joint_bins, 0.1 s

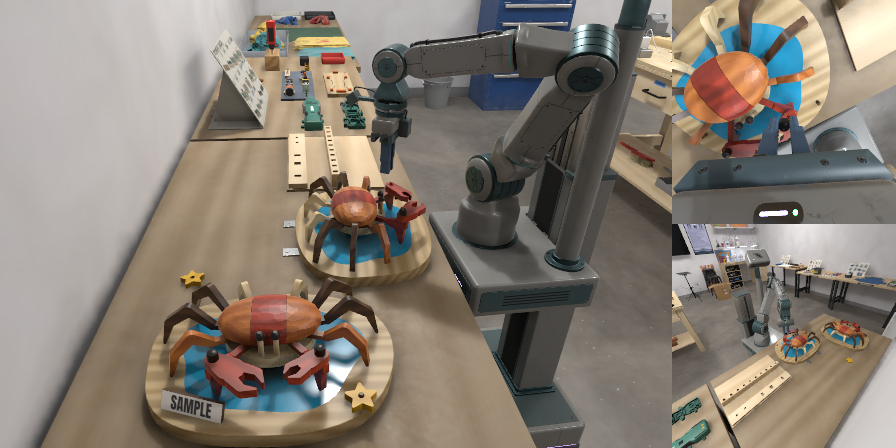R joints 75 -37 55 127 30 79 -3, 338 37 140, 0 0 -100, -50 -87 0, 15. Torso joints 393. Base. Camera 594 1050 593, -12 -86 -50, -99 14 0

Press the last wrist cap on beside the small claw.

126 127 126 131 128 127 127 0 128 128 128 128
